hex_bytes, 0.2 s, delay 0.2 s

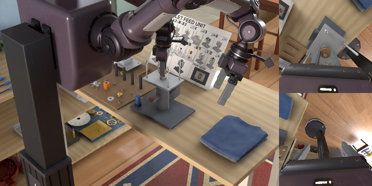R 233 705 1068, -38 92 -13, -6 -16 -98, 110. L 89 937 1601, 0 100 0, -20 0 -98, 33. Base. Camera 1914, -1 55 84, 100 1 0

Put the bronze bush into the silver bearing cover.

7F88068018008008000007FB8057FC800800800D1F800800800
